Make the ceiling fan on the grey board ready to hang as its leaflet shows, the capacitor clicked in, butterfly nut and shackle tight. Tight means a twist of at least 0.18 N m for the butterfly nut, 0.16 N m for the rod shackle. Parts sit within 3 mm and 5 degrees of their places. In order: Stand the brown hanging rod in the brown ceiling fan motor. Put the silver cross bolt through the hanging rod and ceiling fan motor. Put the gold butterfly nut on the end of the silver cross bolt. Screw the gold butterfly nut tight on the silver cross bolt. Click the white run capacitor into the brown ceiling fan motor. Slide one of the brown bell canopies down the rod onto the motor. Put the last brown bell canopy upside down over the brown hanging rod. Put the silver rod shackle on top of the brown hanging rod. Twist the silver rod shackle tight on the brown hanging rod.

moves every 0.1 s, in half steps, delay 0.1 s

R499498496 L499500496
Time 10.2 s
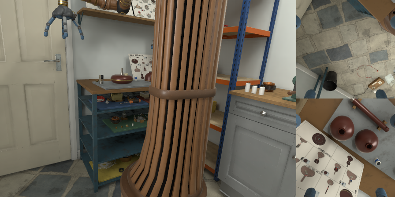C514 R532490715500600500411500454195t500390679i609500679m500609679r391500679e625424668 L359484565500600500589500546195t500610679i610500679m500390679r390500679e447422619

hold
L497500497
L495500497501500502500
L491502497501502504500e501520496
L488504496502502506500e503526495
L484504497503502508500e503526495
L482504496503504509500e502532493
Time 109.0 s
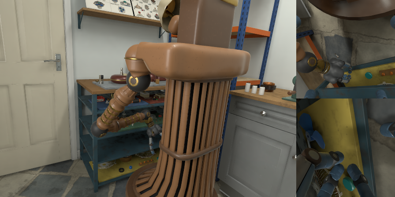C514 R572753661477573565445545430016t500482679i590500679m500518679r483500679e617645533 L535686592549587501438536430195t500610679i610500679m500390679r390500679e428627517

R514508504489530512500e448512490
R514508504489532512500
R515506506489532512500
R514508504487530513500
R514508504487530513500
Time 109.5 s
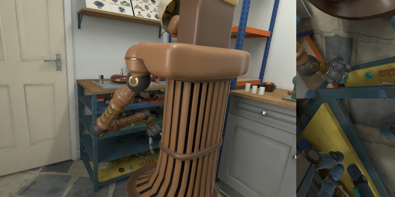C514 R576755662487577562421530446016t500482679i590500679m500518679r483500679e604648531 L535686592549587501438536430195t500610679i610500679m500390679r390500679e428627517

R516506503487530513500
R516506505487530513500
R513506506489530512500
R512508504489530512500
R514508504487530513500
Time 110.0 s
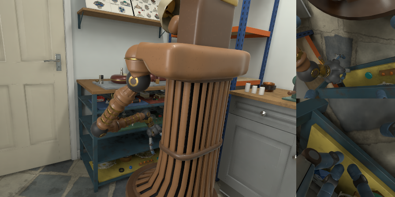C514 R581758663494583556406514469016t500482679i590500679m500518679r483500679e597650533 L535686592549587501438536430195t500610679i610500679m500390679r390500679e428627517

R513508506487528513500
R514506504489526510500
R511504503492520507500
R508502499496514506500
R502500499497508503500
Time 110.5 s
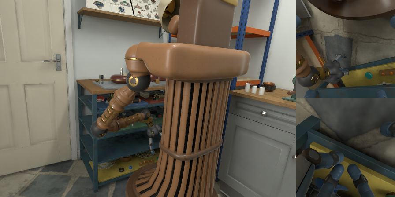C514 R584760664497587549400502491016t500482679i590500679m500518679r483500679e593651538 L535686592549587501438536430195t500610679i610500679m500390679r390500679e428627517

hold
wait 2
Rm500501500r498500500
Rt500487505i509500500m500514505r480500507
Rt500457509i524500496m500543509r445500509
Rt500436506i540500489m500567506r401500495
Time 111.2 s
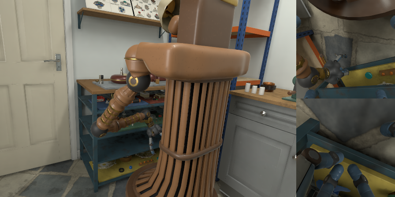C514 R584761664498588548400501493021t500479680i592500679m500520680r478500681e592651538 L535686592549587501438536430195t500610679i610500679m500390679r390500679e428627517

Rt500436498i540500484m500576495r401500479
Rt500452492i528500486m500554491r431500475
Rt500470492
Ri509500493m500511496r486500490
Rr491500492
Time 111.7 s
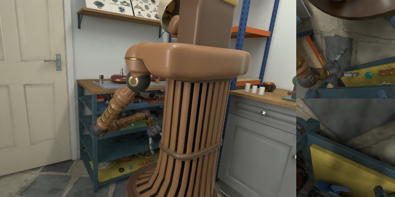C514 R584761664498588548400501493190t500395681i641500662m500606680r364500666e592651538 L535686592549587501438536430195t500610679i610500679m500390679r390500679e428627517

Rr493500493
Rt500501500r495500496
Rt500501500r497500497
Ri496500503r501500500
Ri486500510r513500509
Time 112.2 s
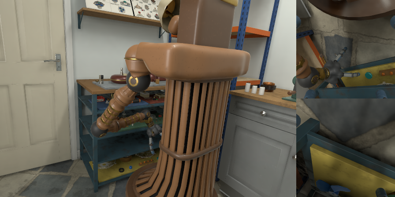C514 R584761664498588548400501493195t500390679i646500658m500609679r357500660e592651538 L535686592549587501438536430195t500610679i610500679m500390679r390500679e428627517

Ri474500517r525500515
Ri470500516r529500516
Ri477500511
Ri488500505
hold
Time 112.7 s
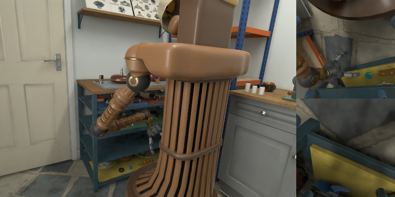C514 R584761664498588548400501493195t500390679i614500677m500609679r386500677e592651538 L535686592549587501438536430195t500610679i610500679m500390679r390500679e428627517

hold
hold
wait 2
Re511498503
hold
R500500500e514500504
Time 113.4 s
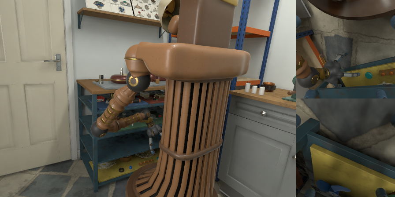C514 R584760664498588548400501493195t500390679i610500679m500609679r389500679e593651538 L535686592549587501438536430195t500610679i610500679m500390679r390500679e428627517

R506496494t500505500i494500500m500494500r506500500e515498495
R512490479t500511500i488500500m500489500r512500500
R520484466t500511500i488500500m500488500r512500500
R522482459t500509500i489500500m500489500r511500500
R523482454t500506500i489500500m500489500r512500500
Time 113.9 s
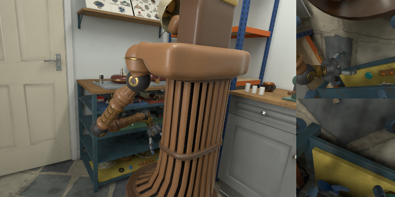C514 R587758658498588548400501493176t500402679i597500679m500597679r402500679e598650534 L535686592549587501438536430195t500610679i610500679m500390679r390500679e428627517

R521486457501502502500t500505500i489500500m500489500r512500500
R518492466499508503500t500506500i489500500m500489500r511500500
R516500480495516504500t500507500i488500500m500489500r512500500
R515506489491522505500t500508500i488500500m500489500r512500500
R513506496489526506500t500509500i488500500m500489500r512500500
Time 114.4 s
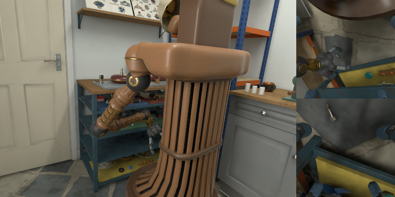C514 R593757649500589545400498502149t500412679i580500679m500581679r420500679e601647525 L535686592549587501438536430195t500610679i610500679m500390679r390500679e428627517

R513508496489528506500t500509500i488500500m500488500r512500500
R514508497489528506500t500509500i488500500m500488500r512500500
R515508499489528506500t500509500i488500500m500488500r512500500
R513506500489528506500t500509500i488500500m500488500r512500500
R513506500489528506500t500511500i488500500m500488500r512500500
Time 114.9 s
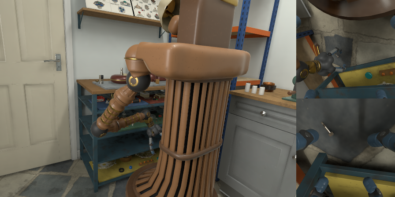C514 R597759648505593536405494529117t500426679i562500679m500563679r438500679e596649529 L535686592549587501438536430195t500610679i610500679m500390679r390500679e428627517

R513506500489528506500t500512500i488500500m500488500r512500500
R513506500489528506500t500512500i488500500m500487500r512500500
R513504500490528508500t500512500i488500500m500487500r512500500
R512504498490530508500t500512500i487500500m500487500r513500500
R513506500489528506500t500513500i487500500m500487500r513500500
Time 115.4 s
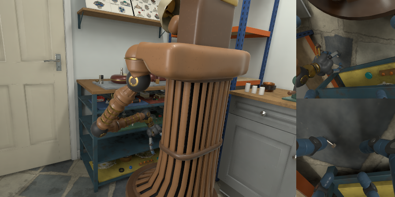C514 R600761647507597525417492555080t500445679i544500679m500545679r456500679e592650535 L535686592549587501438536430195t500610679i610500679m500390679r390500679e428627517

R513506500489528506500t500513500i487500500m500487500r513500500
R515506499489528506500t500513500i494500500m500494500r506500500
R515508499489528506500t500513499i495500499m500495499r505500499
R515506501489528506500t500503499i494500498m500494498r506500498
R515506501489528506500t500510495i480500491m500480491r520500491
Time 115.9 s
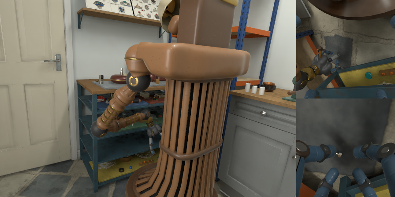C514 R604764647506599513435494576046t500465679i531500679m500531679r469500679e590651543 L535686592549587501438536430195t500610679i610500679m500390679r390500679e428627517

R513506502490528508500t500504500i499500500m500499500r500501500
R513508500490528508500t500502501i505500502r495500502
R513506500489528506500t500499502
R512506498491524505500t500503499i495500498m500495498r506500498
R510504499493518504500t500512494i480500490m500481490r520500490
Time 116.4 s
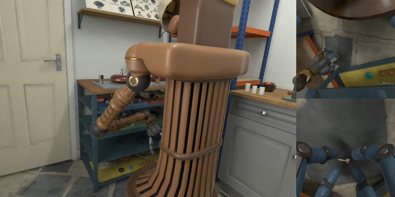C514 R607766647502600502458499591039t500469678i529500678m500528678r471500678e588652552 L535686592549587501438536430195t500610679i610500679m500390679r390500679e428627517

R506502500496510501500t500501500i499500500m500499500r501500500
R503500501498504501500t500497503i509500504m500509504r491500504
R500498500
hold
hold
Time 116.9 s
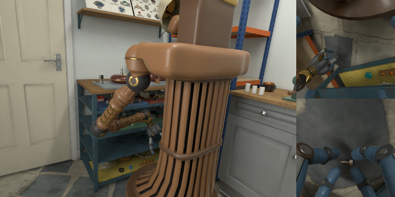C514 R608767647500600499465501594038t500471679i528500678m500528679r472500678e588652556 L535686592549587501438536430195t500610679i610500679m500390679r390500679e428627517

R501504510
R503512520500502500500
R504518524500504500500
R504520526502504499500
R503520527502504499500
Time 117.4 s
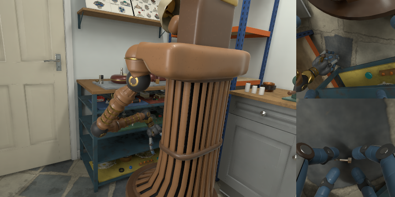C514 R609771651500600499466501594039t500470679i529500679m500529679r471500679e588652561 L535686592549587501438536430195t500610679i610500679m500390679r390500679e428627517

R500518525500504500500
R501518523499504498500
R502518518
R501516510
R501516504
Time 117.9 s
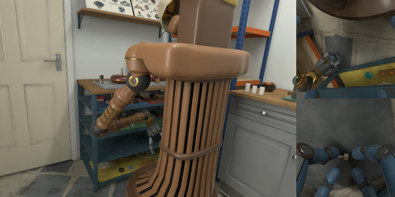C514 R609777657500600499469501595039t500470679i529500679m500529679r471500679e587650573 L535686592549587501438536430195t500610679i610500679m500390679r390500679e428627517

R500516500
R499514498
R500508500
hold
hold
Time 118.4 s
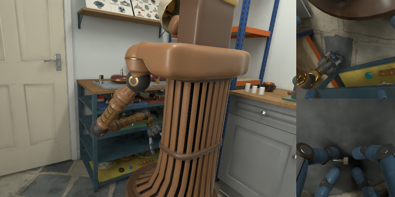C514 R609781657501600499469501595039t500470679i529500679m500529679r471500679e587650577 L535686592549587501438536430195t500610679i610500679m500390679r390500679e428627517

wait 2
R500500500
R500502500
R500504500
R500504500
R500504500
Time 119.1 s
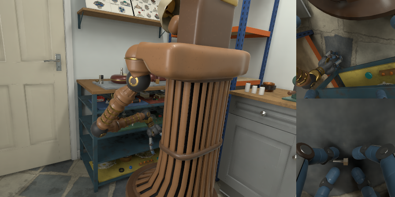C514 R609782657501600499469501595039t500470679i529500679m500529679r471500679e587649577 L535686592549587501438536430195t500610679i610500679m500390679r390500679e428627517

R500504500503502501500
R500504500
R500498500500500500500
hold
hold
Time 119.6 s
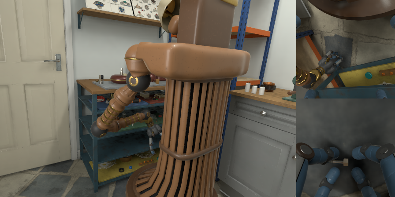C514 R609782658500600499470501595039t500470679i529500679m500529679r471500679e587649578 L535686592549587501438536430195t500610679i610500679m500390679r390500679e428627517

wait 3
Rt500504500i496500500m500496500r504500500
R498496501t500510500i490500500m500490500r510500500
Rt500513500i488500500m500488500r512500500
Rt500503498i496500498m500496498r504500498
Rt500504498i494500497m500494497r506500497
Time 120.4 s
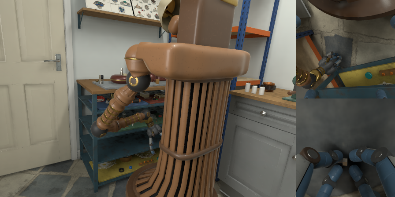C514 R609782658500600499469501595019t500481679i520500679m500520679r480500679e587649578 L535686592549587501438536430195t500610679i610500679m500390679r390500679e428627517

Rt500501500i499500500m500499500r501500500
Rt500504500i496500500m500496500r504500500
hold
hold
hold
